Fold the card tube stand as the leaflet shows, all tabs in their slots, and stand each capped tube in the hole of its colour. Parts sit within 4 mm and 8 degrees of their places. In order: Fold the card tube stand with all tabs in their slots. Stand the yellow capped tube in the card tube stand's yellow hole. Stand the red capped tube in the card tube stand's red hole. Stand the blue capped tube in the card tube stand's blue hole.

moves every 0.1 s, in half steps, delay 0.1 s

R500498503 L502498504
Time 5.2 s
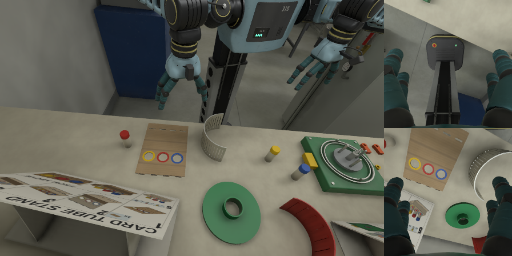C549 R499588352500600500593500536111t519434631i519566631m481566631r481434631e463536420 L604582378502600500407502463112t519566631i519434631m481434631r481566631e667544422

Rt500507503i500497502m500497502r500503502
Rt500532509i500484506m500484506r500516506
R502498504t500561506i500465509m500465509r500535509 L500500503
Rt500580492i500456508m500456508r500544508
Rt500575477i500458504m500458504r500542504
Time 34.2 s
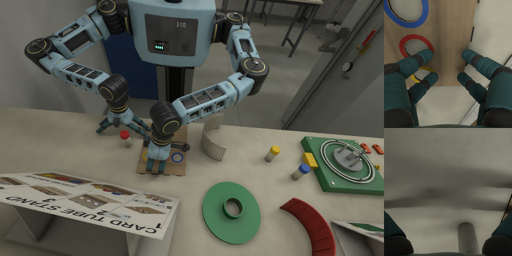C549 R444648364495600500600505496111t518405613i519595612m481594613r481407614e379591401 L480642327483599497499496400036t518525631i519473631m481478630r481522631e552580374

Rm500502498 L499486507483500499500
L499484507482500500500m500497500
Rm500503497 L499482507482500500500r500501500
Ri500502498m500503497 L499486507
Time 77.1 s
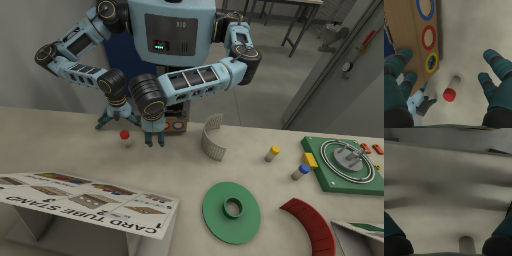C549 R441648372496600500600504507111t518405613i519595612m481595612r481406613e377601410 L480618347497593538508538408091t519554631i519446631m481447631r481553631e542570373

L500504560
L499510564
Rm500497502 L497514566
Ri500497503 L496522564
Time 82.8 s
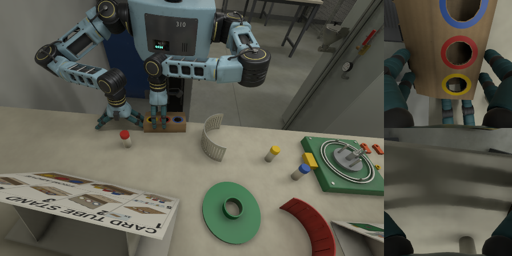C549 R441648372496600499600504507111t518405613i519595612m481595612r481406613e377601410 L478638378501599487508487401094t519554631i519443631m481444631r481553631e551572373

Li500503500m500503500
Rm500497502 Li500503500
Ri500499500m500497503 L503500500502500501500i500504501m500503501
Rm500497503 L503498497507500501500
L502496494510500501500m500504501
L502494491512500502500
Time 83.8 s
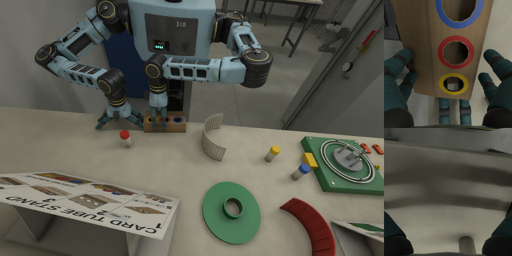C549 R441648372497600500600503507111t518405613i519594613m481594613r481406613e377601410 L478637377500600494508494401092t519554631i519446631m481446631r481554631e552572373

L501508496483500499500
L500510497482500500500
Rm500498501 L500508497484500500500i500503501
hold
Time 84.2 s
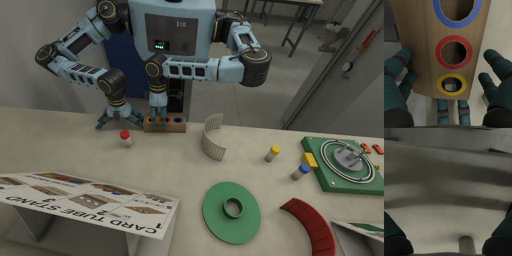C549 R441648372497600499600503507111t518405613i519594613m481594613r481406613e377601410 L478637376501599487508487401092t519554631i519446631m481445631r481554631e551572373

L501504498m500504501
hold
Rm500499501 Li500504501
hold
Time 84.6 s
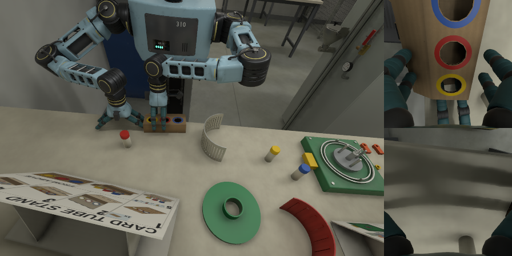C549 R441648372497600499600503507111t518405613i519594613m481594613r481406613e377601410 L478638376501599484508484402093t519554631i519445631m481445631r481554631e551571373

R500504503502500507500 L501502498m500505501
R500502503509500508500i500501499 L501500496500498500500
R502502501519500508500 L502500494
R502500501525500508500 L502500491503498500500m500504501
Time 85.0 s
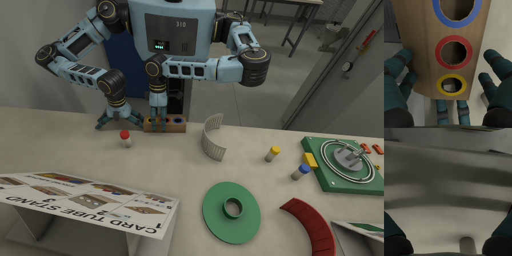C549 R441648372496600501600504507111t518405613i519595612m481595612r481406613e377601410 L478638376501599484508484402092t519554631i519446631m481446631r481554631e551571373

R502500501528498507500e524496468 L502500491503500500500
R502500501525498508500i500501499m500496503 L502500491
R502500501522498508500i500502498e517488470 L501502493502500501500
Ri500503497 L501504493
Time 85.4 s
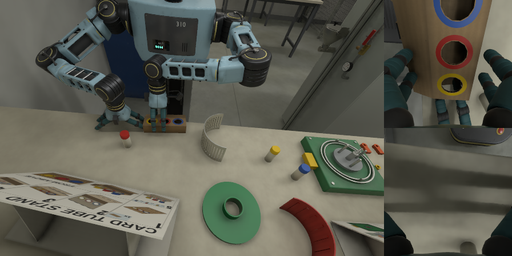C549 R441648372495599514600504508111t518405613i519593614m481596611r481406613e379601406 L478638374502599486508486401091t519554631i519447631m481446631r481554631e551572373

L501506496
Ri500506494m500496503 Li500502501
R502504504503500505500i500507493 L501504498
Ri500508492
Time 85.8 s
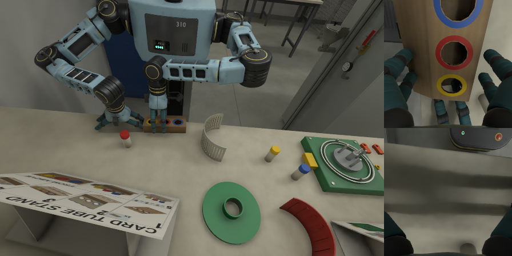C549 R441647372495598519600504508111t518405613i519590616m481595612r481406613e380599404 L478638373501599487508487401091t519554631i519447631m481446631r481554631e551572373

Ri500509491
Ri500510490m500495503 Li500502500
Ri500510489m500495504
Ri500511489 L500502503497500500500
Ri500511488 L502504507494500501500
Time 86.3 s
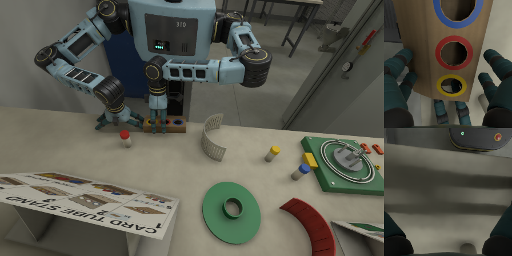C549 R441647372495598520600504508111t518405613i519591617m481595613r481406613e380599404 L478638373501599487508487401091t519554631i519446631m481446631r481554631e552572373

Ri500512487 L503506513490500499500
Ri500512486 L501504514488498498500i500501500
Ri500512486 L501504511490498499500
Ri500512485 Li500499500m500501500
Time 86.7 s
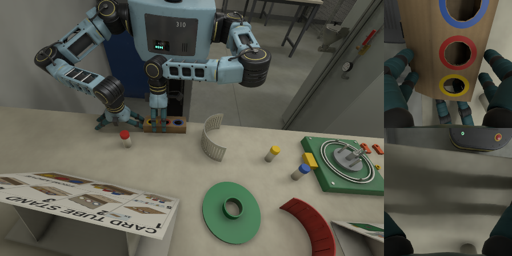C549 R441647372495598520600504508111t518405613i519592615m481595612r481406613e380599404 L478639375502598483508483402090t519554631i519448631m481448632r481554631e551572373

Ri500511486 L502502501494500501500m500500501
R503504503i500511486m500494505 L503502497493500499500m500499500
Ri500511485 L502500491491500498500i500499500m500498500
Ri500511484 L503500490490500499500i500499500
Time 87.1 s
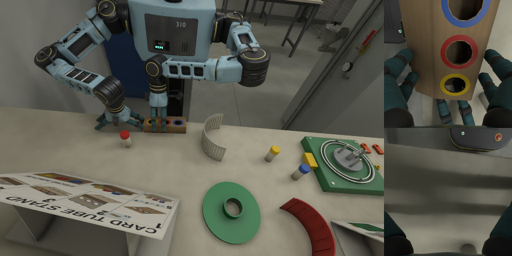C549 R441647372495598519600504508111t518405613i519593614m481596612r481406613e380599404 L478638375502598480508480402091t519554631i519447631m481448632r481554631e550571373

Ri500511484m500493505 L502500491490500499500m500499500
Ri500511484m500493506 L502502494
Ri500510484
Ri500510484m500493506 Li500501500
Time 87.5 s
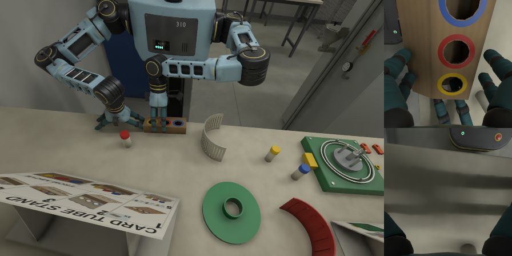C549 R441647372495598519600504508111t518405613i519594614m481595612r481406613e380599404 L478638374502597476508476403093t519554631i519445631m481444631r481554631e550571373

Ri500511483m500492506 Lm500503501
Ri500510484 Li500502500
Ri500510484m500491507 L501502498m500504501
R503504503508500506500i500510484 L501500498500500500500i500503500
R502504501512500507500i500510484e513494482 L500498497503504500500m500505501
R502502501518500507500i500510484m500491507 L499498494504506501500
R502502501519500505500i500510484e516486474 L499500492504506501500m500505501
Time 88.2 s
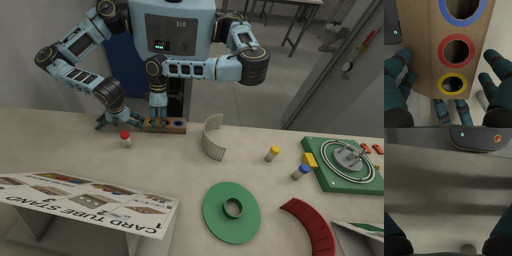C549 R441647372495598521600503508111t518405613i519594613m481595612r481406613e381599404 L478638373502597477507477403093t519554631i519445631m481445631r481554631e550571373

R503502503520500507500i500510484 L501500490502506501500i500502501e499494502
R503502503518500507500i500510484 L499502492498504499500
Ri500510484m500490507e515492482 L499502494m500505501
R502504504i500510484 L499504494496502499500i500503501
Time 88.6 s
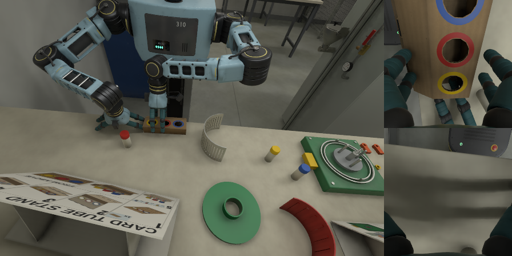C549 R441647372495595530600502509111t518405613i519594613m481595612r481406613e382597401 L478638372501598479503479402093t519554631i519445631m481445631r481554631e551570373

Ri500510484
Ri500510484
Ri500510484m500491507
Ri500510484 Lm500505502
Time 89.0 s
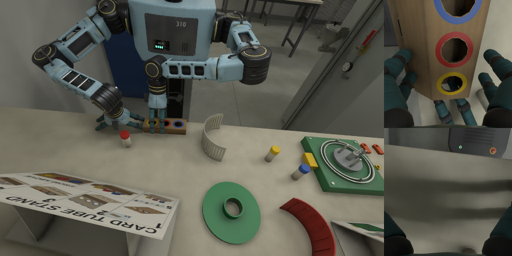C549 R441647372495595532600502509111t518405613i519594613m481594613r481406613e382596400 L477638371501598478502478402092t519554631i519446631m481445631r481554631e550570373

Ri500510484 Li500503501
Ri500510484 Lt500498500m500505501r500499500
Ri500510484 L500502500499500502500t500489500i500501500m500501500r500489500
Ri500510484 L500504500499502502500t500495501i500507501m500507501r500493501
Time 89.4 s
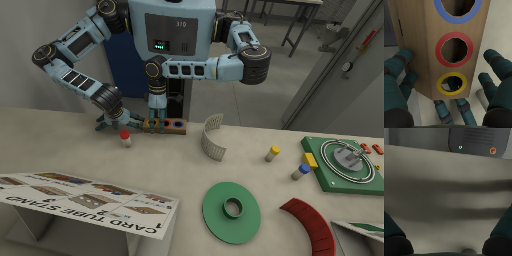C549 R441647372495595532600502509111t518405613i519595613m481595612r481406613e382596400 L477638371501598478502478402092t519554631i519446631m481446632r481554631e550570373

Ri500510484 Lt500496501i500510501m500509501r500492501
Ri500510484 L498506499
Ri500510484 L498506499497502500500t500499500i500508501
Ri500509485
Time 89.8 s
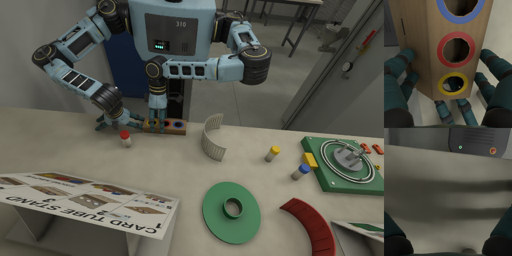C549 R441647372495594532600502509111t518405613i519595612m481595612r481406613e382596400 L477638371500598478501478402082t519548632i519450632m481449632r481546632e551570373

Ri500509485m500490508 L500504500497502500500
Ri500509485
Ri500509485
Ri500509485
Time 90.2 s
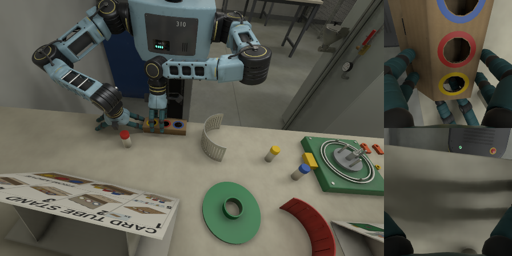C549 R441647372495594532600502509111t518405613i519595612m481595612r481406613e382596400 L477638372500598478500478402082t519548632i519450632m481449631r481546632e551570373

Ri500509485 Lr500497500
Ri500509485m500489508
R502504504499500507500i500509485
R502506504489500507500i500509485e497490497 L498504499500500500500
R501508506479500506500i500509485e485480503 L498504499502502501500
R502508507471500507500i500509485
R502510507468500507500i500509485 L498502499500502500500
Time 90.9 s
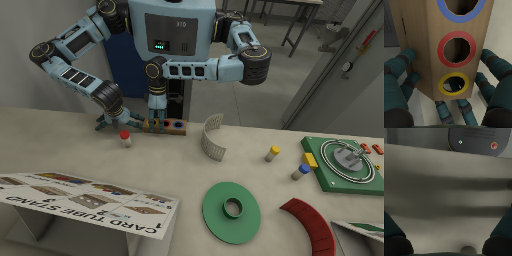C549 R441647372496597525600502508111t518405613i519596611m481594613r481406613e381595401 L477638372500598479499479402081t519547632i519450632m481449631r481546632e551570373

R501510506468500507500i500508486
R502510504474500507500i500508486
R500510503484500507500i500507487m500491507
R500508503i500506488
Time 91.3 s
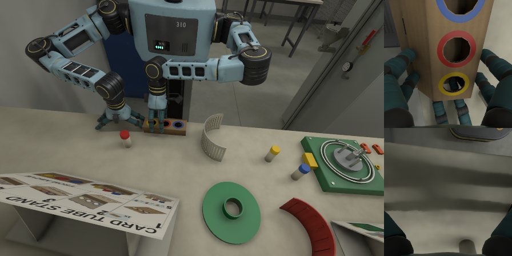C549 R441648372496599510600503507111t518405613i519598609m481593614r481406613e376593404 L477638372500598480498480402081t519547632i519450632m481450632r481546632e551570373

R500508503498500509500i500506488m500492506
Ri500506489
Ri500505489
Ri500505489m500492506
Ri500505489
Ri500505489m500493506 Li500502500m500503500r500498499
Ri500505489 Lt500489499i500506500m500508500r500493500
Ri500505489 Lt500485499
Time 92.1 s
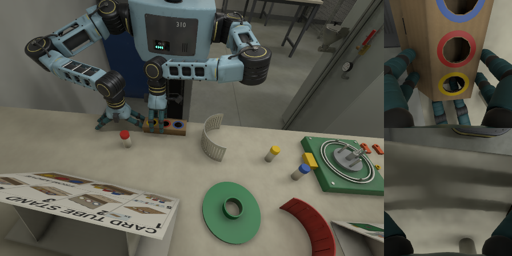C549 R441648372497600506600503507111t518405613i519599608m481594613r481406613e376593405 L477638372500598480498480402081t519547632i519450632m481450632r481546632e551570373

Ri500505489 Lt499483498i500507500r500494500
Ri500505489m500492506 Lt499481498r500497500
Ri500500498 Lt499480497r500499500
Ri500496503 Lm500509501r500496500
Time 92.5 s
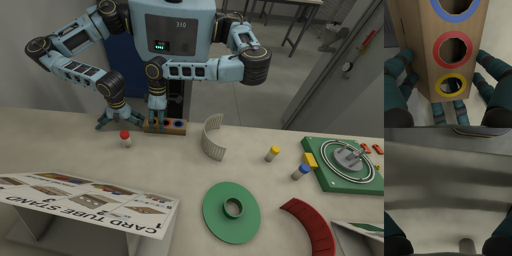C549 R441648372496600506600503507111t518405613i519600607m481594613r481406613e376593405 L477638371500598480498480402075t518539631i519448631m481448631r481542631e551570373

Ri500496504
Ri500499501m500494505
Rm500495504
hold
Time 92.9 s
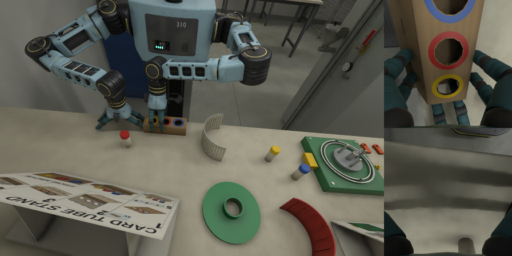C549 R441648372496600506600503507111t518405613i519595612m481593614r481406613e376593405 L477638371500598480498480402072t518535630i519447630m481447630r481539632e551570373

Rm500495504
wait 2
Rm500496504 L498500499502500501500
L498498499504500501500
Rm500496504 L498498496504500501500
L498498499504500501500t501507501
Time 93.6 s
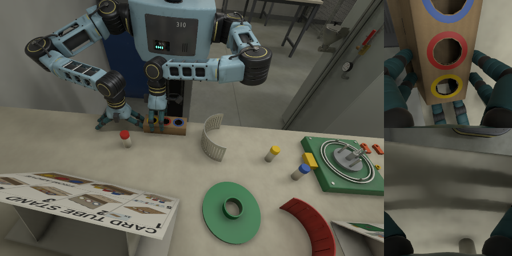C549 R441648372496600506600504507111t518405613i519595613m481595612r481406613e376593405 L477638371500598481498481402070t518533630i519447631m481447630r481538632e551570373

Lt501515502
Ri500499500m500493506 Lt502518501
L500500500500500500500t502516500
Lt500501500i500503500m500504500r500497500
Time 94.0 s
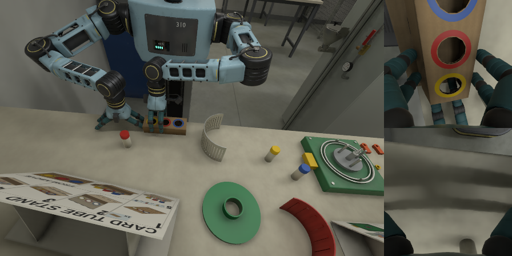C549 R441648372496600506600504507111t518405613i519595612m481596612r481406613e376593405 L477638371500599483498483401076t519545631i519453631m481453631r481540632e551571373

Lt499493500i500503500r500496500
Lt499489500
Ri500502498
hold
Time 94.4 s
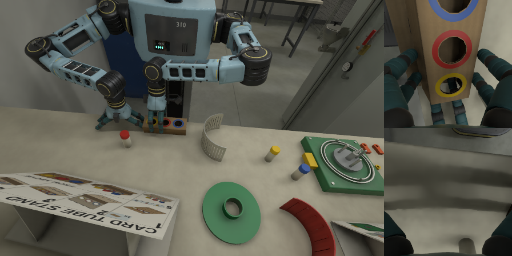C549 R441648372496600506600503507111t518405613i519592614m481594613r481406613e376593405 L477638371500599484498484401075t519544631i519453631m481453631r481540632e551571373

Ri500503497 Lt500491500i500510500m500509500r500489499
Lt499484499m500510500r500488499
Ri500503497 Lt499479498
Lt499478496r500492499
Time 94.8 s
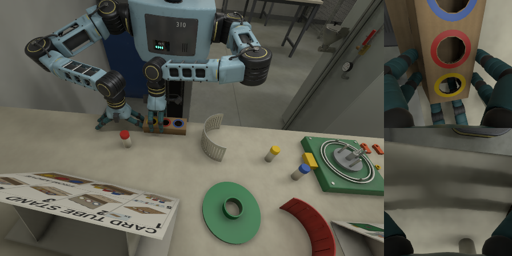C549 R441648372496600506600503507111t518405613i519593614m481594613r481406613e376593405 L477638371500599483498483401066t519537631i519455631m481455631r481538631e551571373

Lt499479496r500496500
Ri500504497 Lt500483496r500499500
hold
Ri500503497
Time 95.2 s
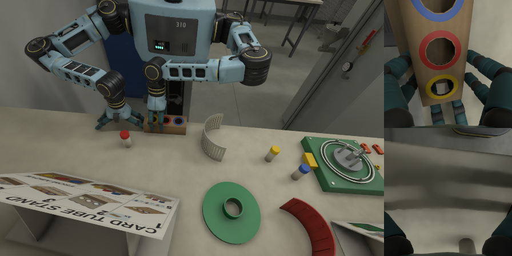C549 R441648372496600506600503507111t518405613i519594613m481594613r481406613e376593405 L477638370500599483498483401056t518527631i519455631m481455631r481531631e551571373

Ri500502497 L502500501
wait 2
Ri500501498 L502500501497500500500
L503502503494500501500
L503502503492498501500
